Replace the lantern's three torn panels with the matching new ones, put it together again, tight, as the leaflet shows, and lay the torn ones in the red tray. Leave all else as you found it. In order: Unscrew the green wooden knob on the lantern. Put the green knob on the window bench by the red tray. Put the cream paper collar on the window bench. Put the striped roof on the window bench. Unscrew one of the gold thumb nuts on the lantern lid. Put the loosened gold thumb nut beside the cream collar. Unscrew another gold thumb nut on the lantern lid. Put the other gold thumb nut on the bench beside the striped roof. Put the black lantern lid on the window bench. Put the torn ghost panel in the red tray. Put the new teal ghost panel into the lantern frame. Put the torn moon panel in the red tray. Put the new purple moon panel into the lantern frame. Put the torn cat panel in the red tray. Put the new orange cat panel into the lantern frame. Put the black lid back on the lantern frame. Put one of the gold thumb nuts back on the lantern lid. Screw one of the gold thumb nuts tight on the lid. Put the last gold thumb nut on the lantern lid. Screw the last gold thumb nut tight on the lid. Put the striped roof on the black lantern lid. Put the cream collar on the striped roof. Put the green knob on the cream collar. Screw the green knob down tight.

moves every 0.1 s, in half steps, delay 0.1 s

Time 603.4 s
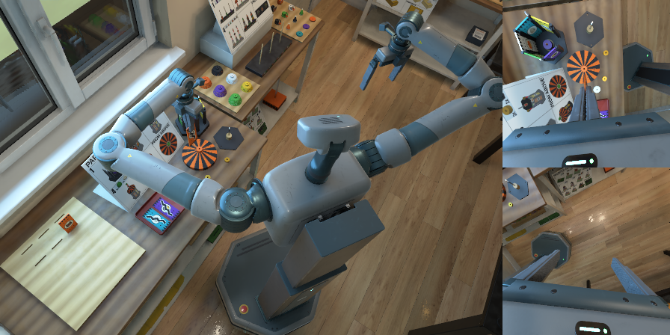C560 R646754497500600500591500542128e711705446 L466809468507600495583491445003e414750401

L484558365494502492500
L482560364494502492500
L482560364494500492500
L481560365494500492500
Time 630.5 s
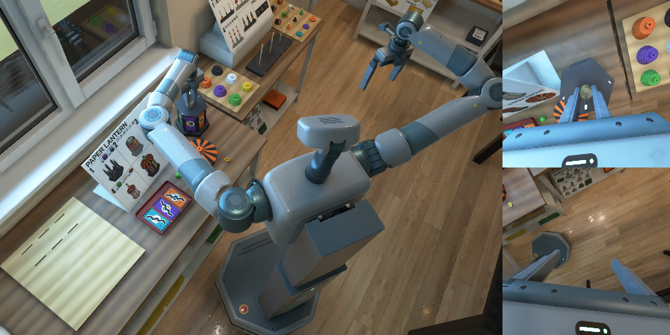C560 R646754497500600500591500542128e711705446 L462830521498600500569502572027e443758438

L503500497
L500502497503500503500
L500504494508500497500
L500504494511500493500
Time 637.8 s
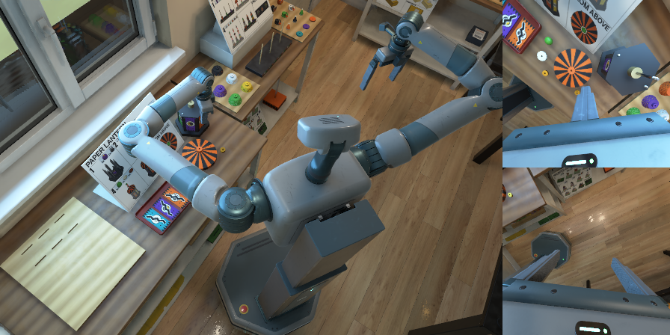C560 R646754497500600500591500542128e711705446 L476823494501600500462500593000e428760423

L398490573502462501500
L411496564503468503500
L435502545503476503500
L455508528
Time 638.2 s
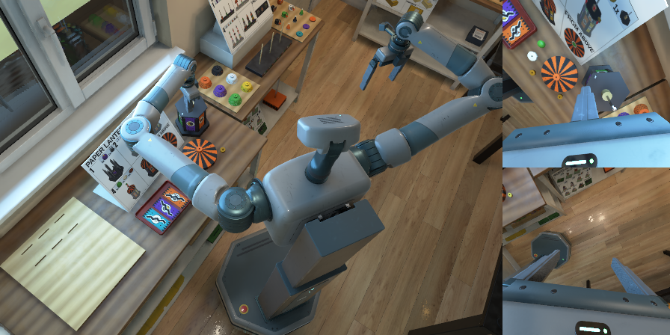C560 R646754497500600500591500542128e711705446 L461821506501600500444501583000e430758425

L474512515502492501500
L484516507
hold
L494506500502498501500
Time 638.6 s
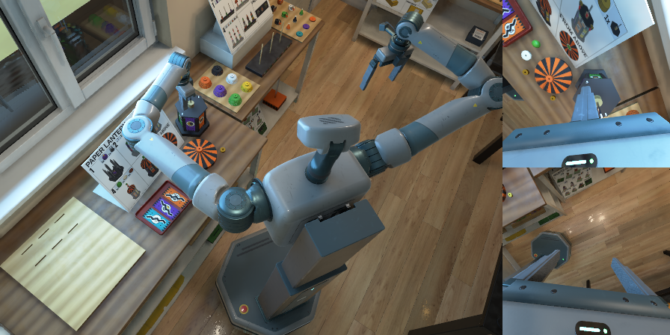C560 R646754497500600500591500542128e711705446 L456823509501600500440501580000e431758427

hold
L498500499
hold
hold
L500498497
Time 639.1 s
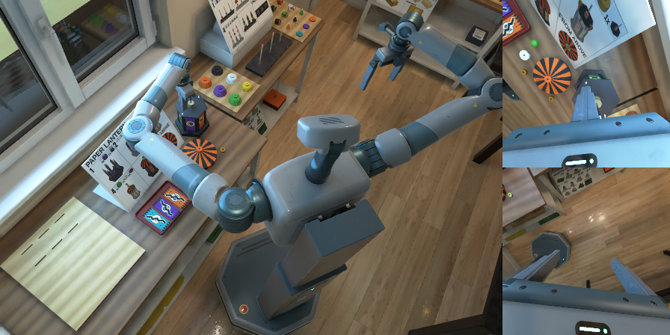C560 R646754497500600500591500542128e711705446 L456824509500600500439500579000e431759427

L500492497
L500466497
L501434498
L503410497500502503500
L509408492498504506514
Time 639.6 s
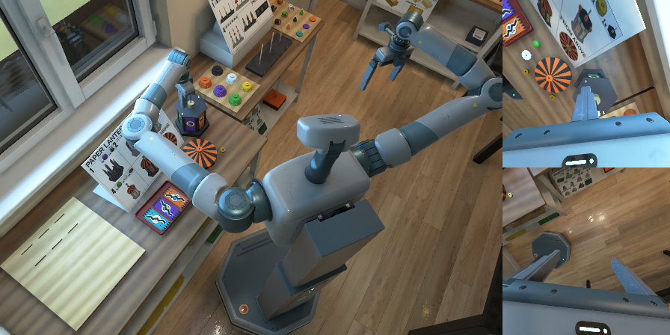C560 R646754497500600500591500542128e711705446 L456818509500600501439500579000e431757427

L527442484498510514509
L545482478498518524500
L557520470498526530505
L563536469496532533510
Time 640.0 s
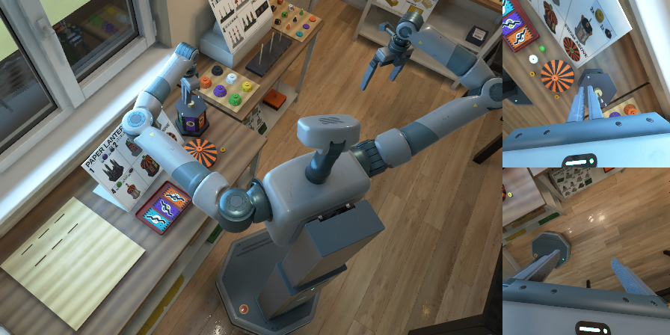C560 R646754497500600500591500542128e711705446 L461810507491600500445495583008e432750429

L561544468494534532500
L561546468491536532505
L560548467490536531500
L558550466488536532504
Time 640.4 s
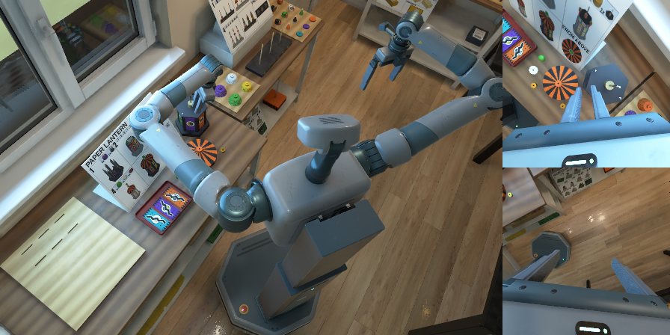C560 R646754497500600500591500542128e711705446 L471817502473596501463489592023e437751433

L557552467487536534500e558512549
L559554468484534534503e570500557
L561556468484532534500e582482564
Re497498503 L563560467483530535503e593484566
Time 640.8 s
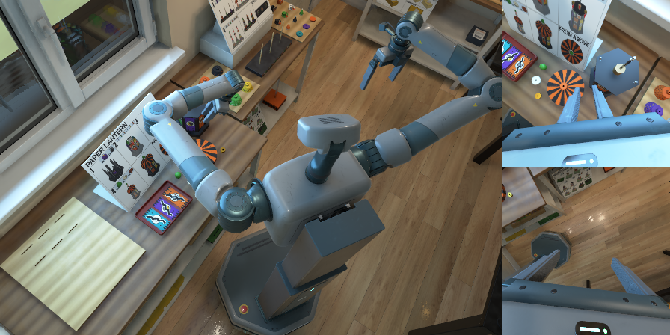C560 R646754497500600500591500542128e711704446 L480826498456590501484491598030e445753440

L564562465482530537500e609486569
L564560465482528537503e619498567
L565564466480526538500e631514565
L567566468480522538503e650526562
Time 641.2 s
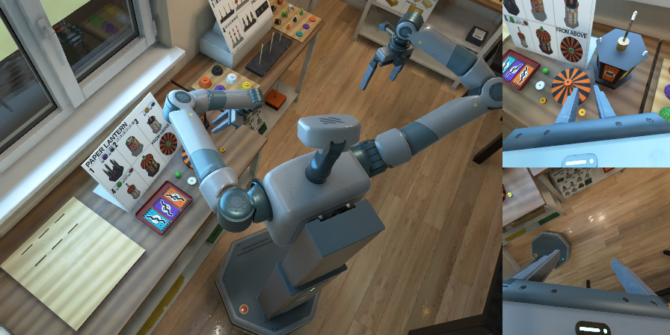C560 R646754497500600500591500542128e711704446 L491836492438579501501500600036e461751451

L571570469485516540500e657548553
L573574467490508539500e656572539
L562584471501500533500
L542586478513492524500
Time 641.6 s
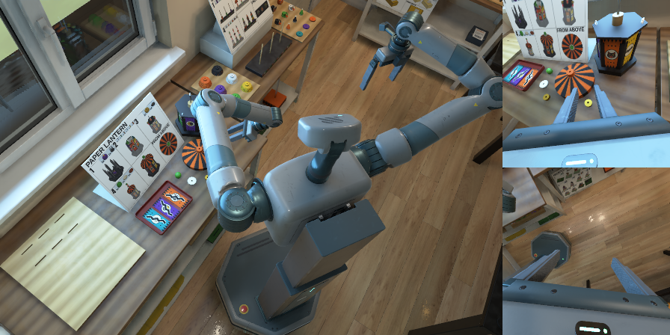C560 R646754497500600500591500542128e711704446 L502848488422563500508510599039e485757460

L522578487518488513500
L509564492518490507504
L503540497512494502500
L503520497506496500497
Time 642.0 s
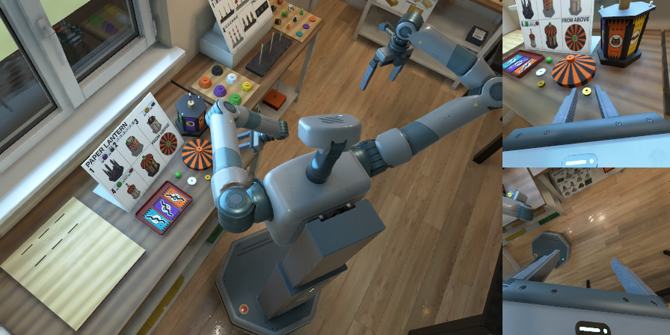C560 R646754497500600500591500542128e711704446 L506860486417556501502502600043e498771460

hold
L500500497501500498500
hold
hold
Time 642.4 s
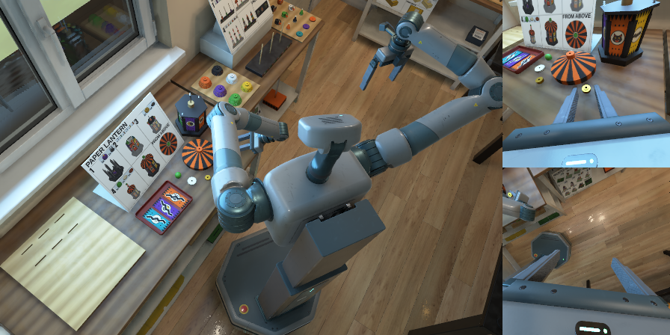C560 R646754497500600500591500542128e711704446 L506862486417556501501500600040e499773460

hold
hold
L487508497497502500500
L474516496494504500500
L464522496
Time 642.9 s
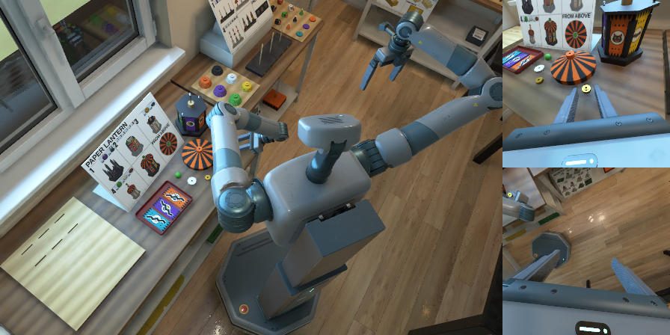C560 R646754497500600500591500542128e711704446 L506862486417556501502500600040e498773460

L464522496500500500500
L471518497503498500500
L480512496506496500500
L487506497
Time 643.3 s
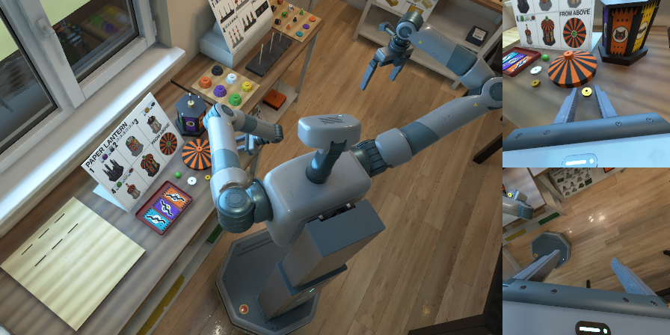C560 R646754497500600500591500542128e711704446 L501866485417556501502502600040e495775459

hold
hold
hold
L498498499500500500460
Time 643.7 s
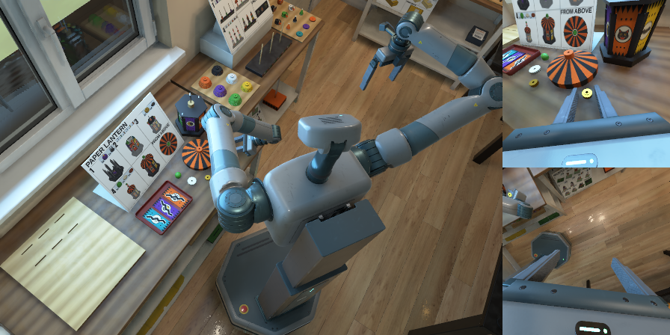C560 R646754497500600500591500542128e711704446 L499867485417556501501500600040e494775458

hold
hold
hold
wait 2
L503484500492504494500
